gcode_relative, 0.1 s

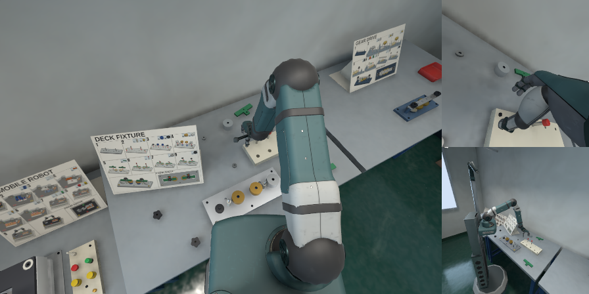R 597 71 98, 0 0 -100, 99 10 0, 68, tips 15 5 125, 24 88 125, 7 88 125. Base. Head 2 58. Camera 9 175 947, 53 2 -85, 3 -100 0

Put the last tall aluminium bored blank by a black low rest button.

G91 G1 X18.8 Y11.6 Z-1.4 A0.0 B-0.1 C0.8 S67.7
